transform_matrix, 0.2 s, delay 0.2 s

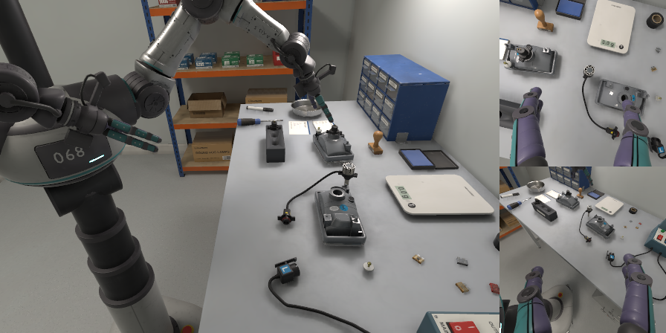R 226 81 325, 11 78 -61, 99 -3 13, 83, tips 0 -50 96, 8 49 97, -8 49 97. L 268 532 241, 27 38 -88, 82 -58 0, 83, tips 0 50 96, 8 -49 97, -8 -49 97. Camera 659 -64 528, -64 55 -54, 68 73 -5
right matrix: -0.082 0.991 0.107 0.226 0.621 -0.034 0.783 0.081 0.780 0.131 -0.612 0.325; gripper: 0.083; thumb: 0.000 -0.050 0.096; index: 0.008 0.049 0.097; middle: -0.008 0.049 0.097
left matrix: 0.511 0.817 0.268 0.268 0.721 -0.577 0.384 0.532 0.468 -0.003 -0.883 0.241; gripper: 0.083; thumb: 0.000 0.050 0.096; index: 0.008 -0.049 0.097; middle: -0.008 -0.049 0.097

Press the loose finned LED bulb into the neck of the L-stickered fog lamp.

right matrix: -0.082 0.991 0.108 0.226 0.621 -0.034 0.783 0.081 0.780 0.131 -0.612 0.287
left matrix: 0.512 0.816 0.268 0.268 0.721 -0.577 0.384 0.532 0.468 -0.004 -0.884 0.204
